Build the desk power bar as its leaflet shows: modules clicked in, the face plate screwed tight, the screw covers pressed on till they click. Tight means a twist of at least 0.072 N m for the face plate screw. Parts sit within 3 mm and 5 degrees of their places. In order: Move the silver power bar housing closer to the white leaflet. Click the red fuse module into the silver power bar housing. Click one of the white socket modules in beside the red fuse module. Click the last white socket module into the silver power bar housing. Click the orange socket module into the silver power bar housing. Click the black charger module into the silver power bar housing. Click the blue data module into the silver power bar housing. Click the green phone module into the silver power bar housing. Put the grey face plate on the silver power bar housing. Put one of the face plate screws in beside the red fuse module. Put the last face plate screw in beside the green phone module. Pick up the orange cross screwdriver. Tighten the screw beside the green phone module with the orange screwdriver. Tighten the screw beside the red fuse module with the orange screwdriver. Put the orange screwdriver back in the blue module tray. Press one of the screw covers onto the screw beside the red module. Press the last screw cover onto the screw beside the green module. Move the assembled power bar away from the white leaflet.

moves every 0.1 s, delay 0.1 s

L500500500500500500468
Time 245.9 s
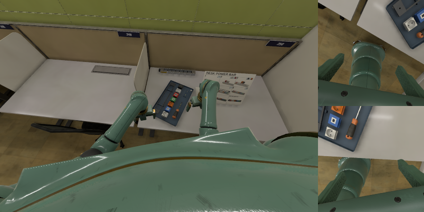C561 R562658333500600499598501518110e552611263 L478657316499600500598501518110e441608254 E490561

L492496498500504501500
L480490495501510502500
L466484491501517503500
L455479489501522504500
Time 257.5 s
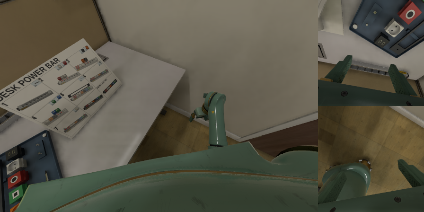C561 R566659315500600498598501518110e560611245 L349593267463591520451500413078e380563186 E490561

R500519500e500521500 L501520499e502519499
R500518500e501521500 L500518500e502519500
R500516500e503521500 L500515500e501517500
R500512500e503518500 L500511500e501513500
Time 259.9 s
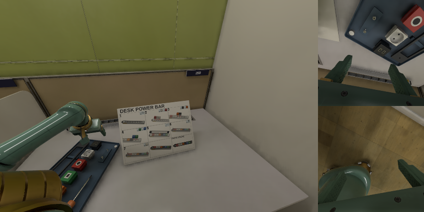C529 R600667231499600500580500440110e545623186 L418602357491591541403500477078e380573279 E537529

hold
L494503509502500501500
L487507520504500501500
L481511530505499501500
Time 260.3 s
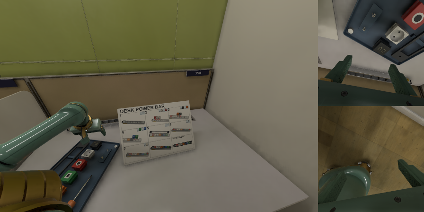C529 R600667231499600500580500440110e545623186 L416603359490590543403500477078e380573279 E537529

L477513537506499502500
L474514540507500502500
L474514540508500502500
L474513540509500502500
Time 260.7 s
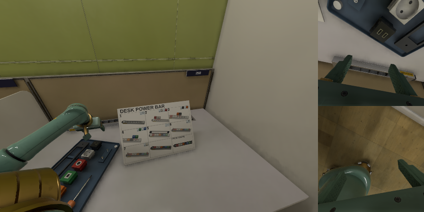C529 R600667230499600500580500440110e545623186 L406609375488586550403500476078e383577282 E537529

L474513541509500502500
L474513540508500502500
L474513540508500503500
L475513540508500503500
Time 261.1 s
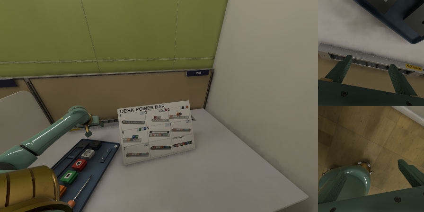C529 R600667230499600500580500440110e545623186 L395615393485580559403500476078e386578289 E537529

L476513539508500502500
L480509532507500501500
L485506523505500501500
L492502513503500501500
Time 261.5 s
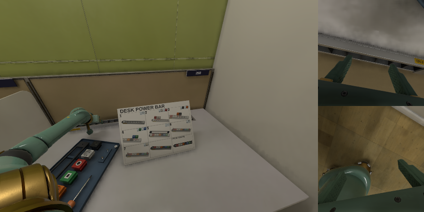C529 R600667230499600500580500440110e545623186 L385620408483574566403500475078e390576298 E537529

L497500504502500501500
hold
L500499500
L500500502
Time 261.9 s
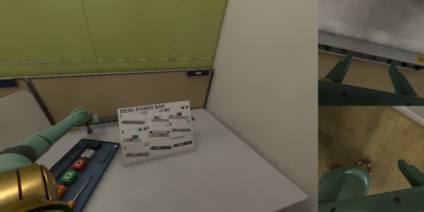C529 R600667231499600500580500440110e545623186 L384620410483572567403499475078e391576301 E537529

L501504509500501500500
L501508517501502499500
L500510518
L499511516
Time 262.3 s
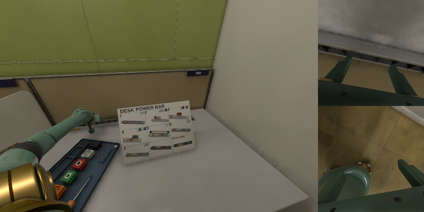C529 R600667230499600500580500440110e545623186 L384623415484572568403500477078e393575304 E537529

L498511513
L498511512
L499508508
L500505505
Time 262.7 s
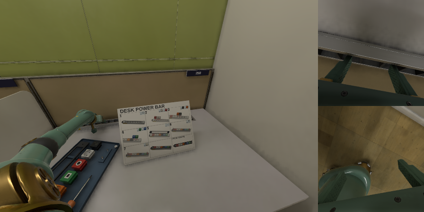C529 R600667230499600500580500440110e545623186 L383628421484572568403501477078e400576312 E537529

L500503503
L500503503
hold
L500501500500501500500
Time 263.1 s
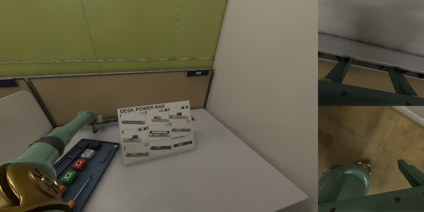C529 R600667230499600500580500440110e545623186 L383629422484572568403501477078e403577314 E537529

hold
L500499499500500500460
L500499500500500500460
L500499500500500500460
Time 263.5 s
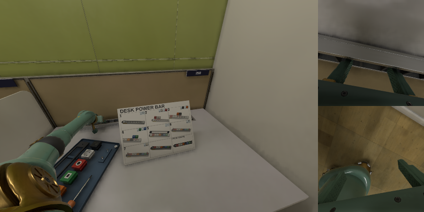C529 R600667230499600500580500440110e545623186 L382630422484572568403500477057e403578314 E537529

L501499500500500500460
L501499500500500500490
L501499500500500500490
L501499500500500500490
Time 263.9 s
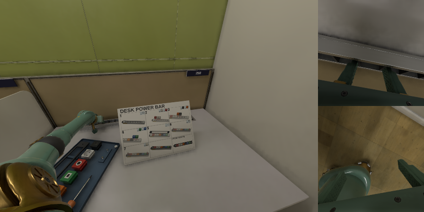C529 R600667230499600500580500440110e545623186 L382630422484572568403500477051e403577314 E537529

hold
hold
hold
hold
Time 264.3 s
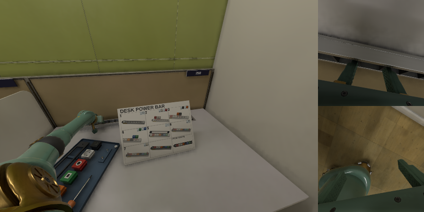C529 R600667230499600500580500440110e545623186 L382630422484572568403500477051e403577314 E537529

hold
L501497501
L501495501
L501494501
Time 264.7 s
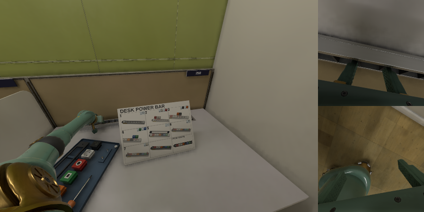C529 R600667230499600500580500440110e545623186 L382630422484572568403500477051e403577314 E537529

L501492500
L500490500
L499490499
hold
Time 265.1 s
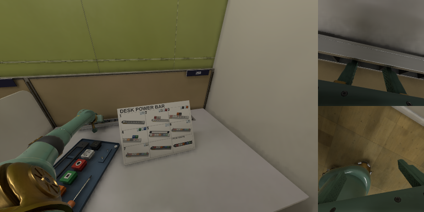C529 R600667230499600500580500440110e545623186 L383628422484572567403500477051e403577314 E537529

L500493499
hold
hold
L501488497
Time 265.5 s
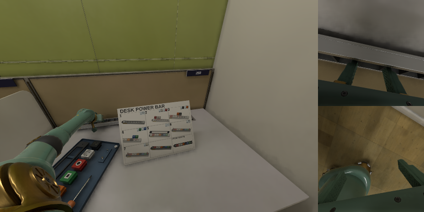C529 R600667230499600500580500440110e545623186 L383627422484572567403500477051e402576314 E537529

L502479495
L502470490e482489488
L504466485e479489483
L507470475e477498473
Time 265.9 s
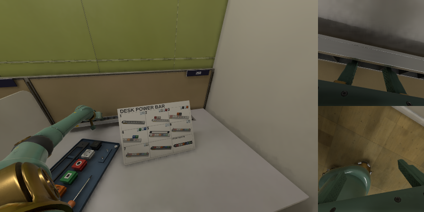C529 R600667230499600500580500440110e545623186 L384619419484572567403500477051e398574310 E537529

L508477467
L507485460
L508490459501500500500
L508494459
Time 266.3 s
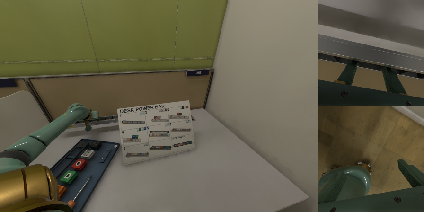C529 R600667230499600500580500440110e545623186 L387611404484572567403500477051e389576297 E537529

L508494462
L506494469
L505495477
L503496487
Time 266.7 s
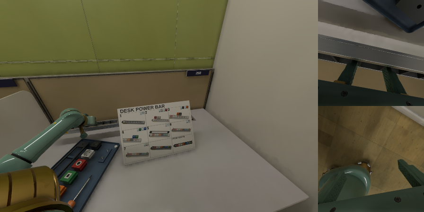C529 R600667230499600500580500440110e545623186 L391610390484572568403500477051e386582283 E537529

hold
hold
hold
hold
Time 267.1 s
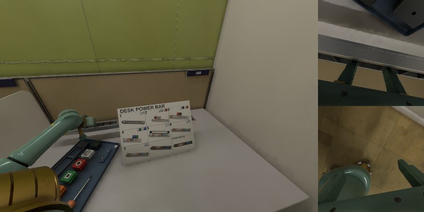C529 R600667230499600500580500440110e545623186 L391610388484572568403500477051e386583280 E537529

hold
L501496498
hold
L501496498
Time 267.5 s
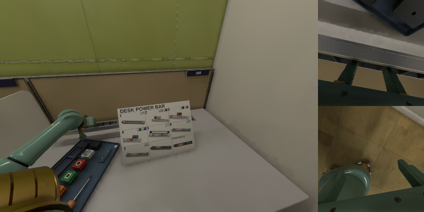C529 R600667230499600500580500440110e545623186 L391610388484572568403500477051e386583280 E537529

hold
hold
R501499499 L500496498
R501496499e501496500 L500492498e498494499
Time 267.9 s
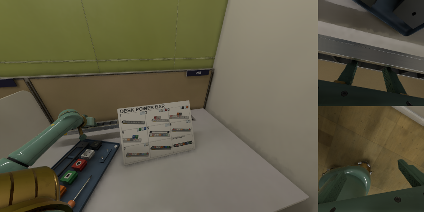C529 R600667230499600500580500440110e545623186 L391610388484572568403500477051e386583280 E537529

R501490500e500491500 L500486498501500500500e494484499
R500483500e500484500 L500480498e492474499
R500478499e500480499 L500475498e492469499
R500474499501500500500e502478498 L500470499501500501500e492467501
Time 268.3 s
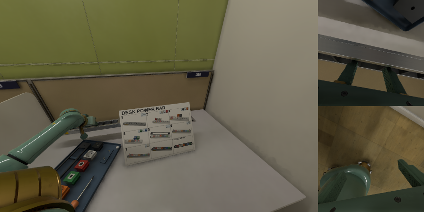C529 R602666232500600500580500440110e547624187 L393610390485572568403501477051e385582282 E537529

R501473499e502479498 L500470499e493469501
R501476499e502479499 L501473499e494472500
R500479500e501479500 L501476498e495475500
R500480500e500479500 L500476498e496476500
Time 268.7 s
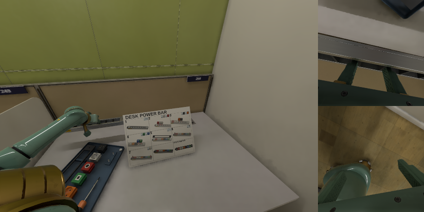C529 R605665236500600500580501440110e550624190 L395608393484571568403501477051e385578286 E537529

R500481499e499479501 L500477498e496476500
R500481499e499479500 L500477499e497476500
R500480499e500479500 L501477499e497476500
R501479499e501479500 L501475498e497476500
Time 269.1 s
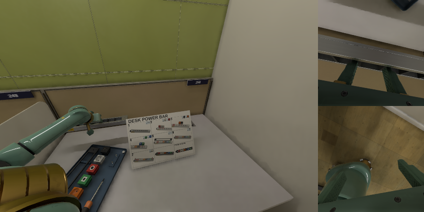C529 R607666239499600500580501440110e552624193 L397609396484571568403500477051e385576289 E537529

R501479499e500479500 L501476498e497476500
R500480499e499479500 L501477499e497476500
R500481499e499479501 L500478499e497476500
R500481499e500479501 L500477498e497476500
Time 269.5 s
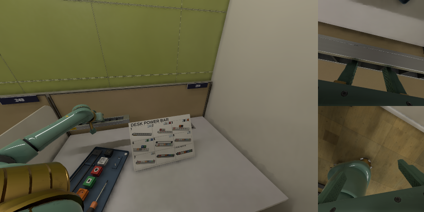C529 R608666241499600500580501440110e554624196 L399609399484571568403500477051e386575292 E537529

R500483499e499479501 L501479498e498477500
R500488498499500500500e498481502 L501485499e498479501
Re499489502 L501492499
L500496498500500501500
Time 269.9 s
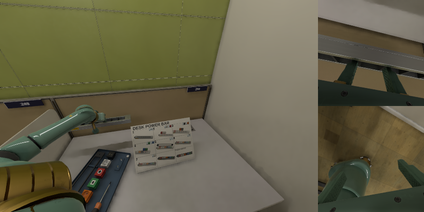C529 R610668243499600499580500440110e555623198 L401611401484571568403501477051e387573294 E537529

L501496498
hold
hold
hold
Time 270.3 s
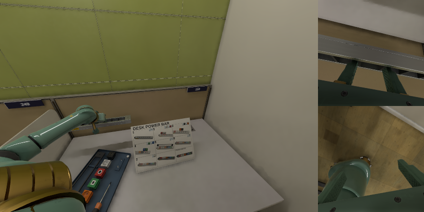C529 R610668243500600499580500440110e555623198 L401611401484572568403500477051e386572294 E537529

L500496499e504511499
Le510524498
Le515531498
Le518532499
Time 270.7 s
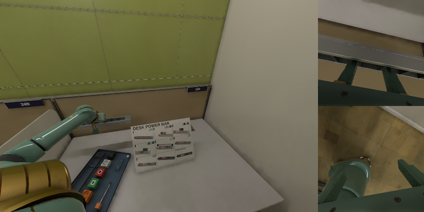C529 R610668243500600499580500440110e555623198 L401611401484572568403499477051e388577294 E537529

L502497498e521532501
L502497499e524531502
L502497499e527529504
Le528527505
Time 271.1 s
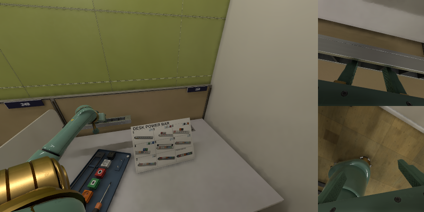C529 R610668243500600499580500440110e555623198 L401611401484572568403499477051e397591294 E537529

Le520518505
hold
hold
L504486498500499500500
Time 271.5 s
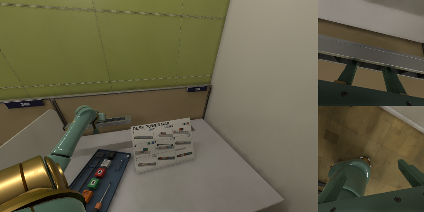C529 R610668243500600499580500440110e555623198 L401611401484572568403500477051e405598295 E537529

L508475496500497500500
L515464494501495500500
L522459492501494500500e505494516
L530459490e507495517
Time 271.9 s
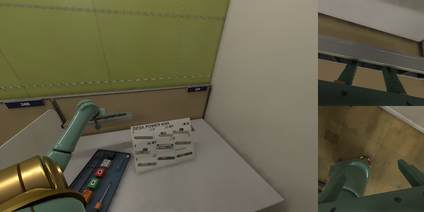C529 R610668243500600499580500440110e555623198 L405601399479572566405500470051e406597298 E537529

L536462487e506495515
L541469484501504501500e506496511
L544476482501507500500
L547483480500507500500
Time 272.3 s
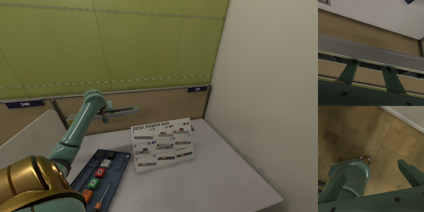C529 R610668243500600499580500440110e555623198 L421587393479571567404500470051e409595305 E537529

L548487479500506500500
L549491479501507500500e509501508
L548496478501508500500e510503507
L546504475500506500500e509504504
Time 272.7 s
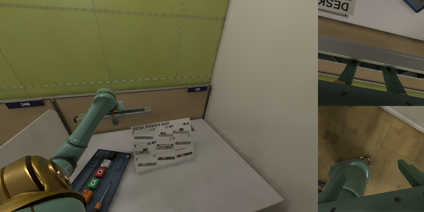C529 R610668243499600499580500440110e555623198 L441584384485571568402500479051e412594309 E537529

L543511474500504500500e509506501
L538519474500502500500e511512496
L533527474500499500500e512517491
L528534474500498499500e510519485
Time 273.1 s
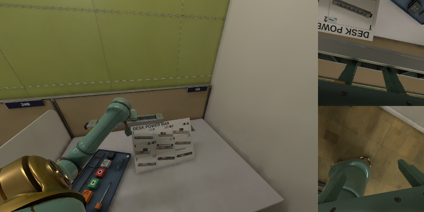C529 R610668243499600499580500440110e555623198 L458591374486571569402499481051e417598309 E537529

L524537475500498499500e506517482
L521538476500498500500e503514482
L520538476500498501500e503512484
L521538476499498501500e504512485
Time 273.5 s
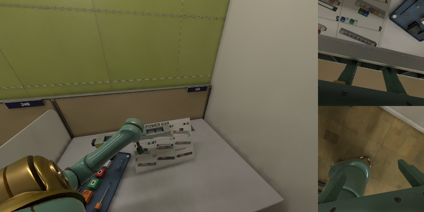C529 R610668243500600499580500440110e555623198 L469608364483571568403500476051e420605302 E537529

L521538476499498500500e506511485
L521537474500498500500e508512485
L521536472500498501500e512514484
L522534471500496501500
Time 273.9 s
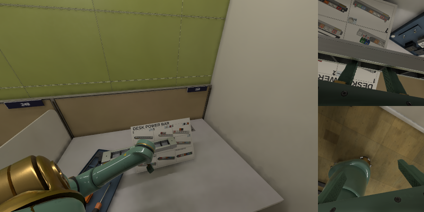C529 R610668243499600499580500440110e555623198 L477626354480571567404500471051e423610296 E537529

L523531469500494500500
L524528466499492500500
L524526464499491500500
L524524463500490500500
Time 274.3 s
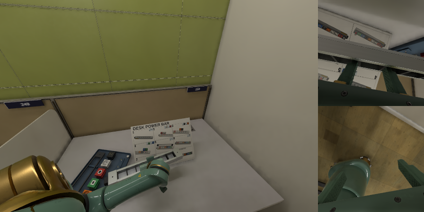C529 R610668243500600499580500440110e555623198 L487640341472572564408500460051e434618286 E537529

L523524464500490500500
L519525470500492500500
L513526478500494500500
L508528486
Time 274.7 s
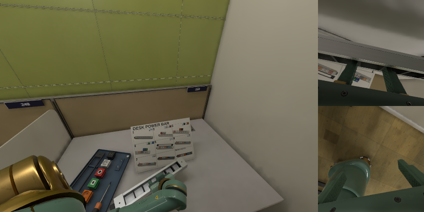C529 R610668243499600499580500440110e555623198 L496653328463571559416500446051e447623273 E537529

L505528492
L502524496
L501519497
L500510498
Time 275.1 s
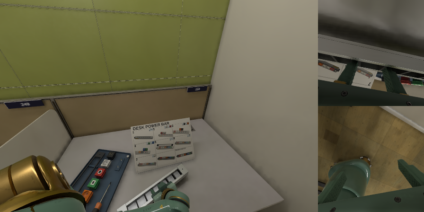C529 R610668243499600499580500440110e555623198 L498665325462572559416501445051e449623273 E537529

hold
hold
hold
hold
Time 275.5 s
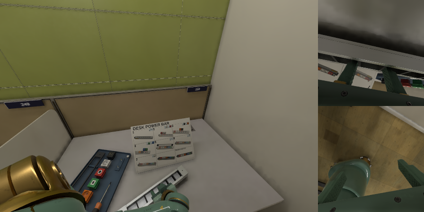C529 R610668243499600499580500440110e555623198 L498667325462572558416500445051e449622274 E537529

hold
hold
L500498500
hold
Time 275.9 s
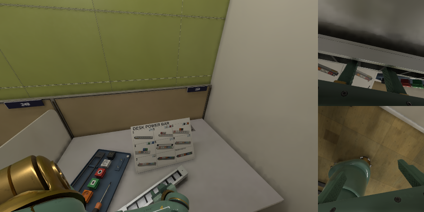C529 R610668243499600499580500440110e555623198 L498667325462572558416500445051e449623274 E537529

hold
hold
L500498499
L500501499
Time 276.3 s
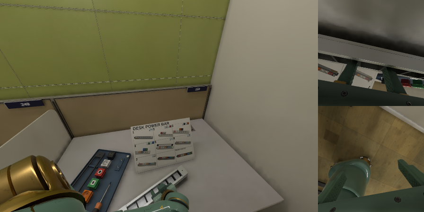C529 R610668243499600499580500440110e555623198 L498667325462572558416500445051e449622274 E537529

L500503499e500499505
L500503499e500499505
L501502499
L501502499
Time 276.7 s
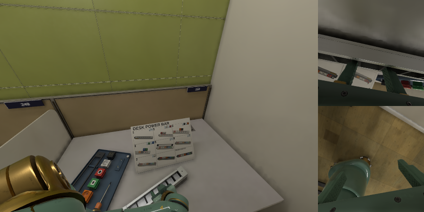C529 R610668243499600499580500440110e555623198 L498670325462572558416500445051e449622276 E537529

L500503499
L500503499
L500503499
L500497499
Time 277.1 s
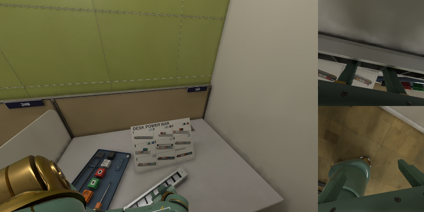C529 R610668243499600499580500440110e555623199 L498671325462572558416500445051e449622277 E537529

hold
hold
hold
hold
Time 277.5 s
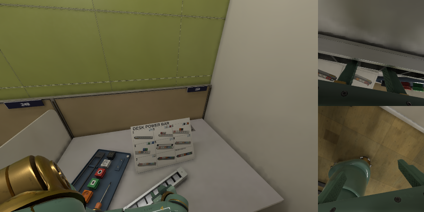C529 R610668243499600499580500440110e555623198 L498671325462572558416500445051e449622276 E537529

hold
L501499499
L501500499
L501501499
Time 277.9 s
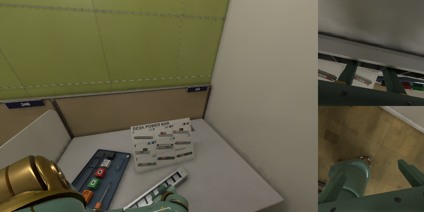C529 R610668243499600499580500440110e555623198 L498671325462571558416500445051e449622277 E537529

L501502499
hold
hold
E500508
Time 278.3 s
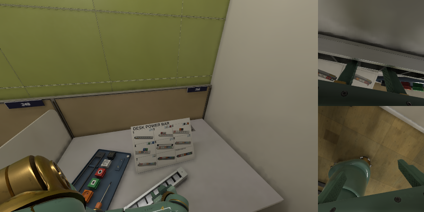C529 R610668243499600499580500440110e555623199 L498671325462572558416500445051e449622277 E537529

E500532
E500564
E500588
E500592
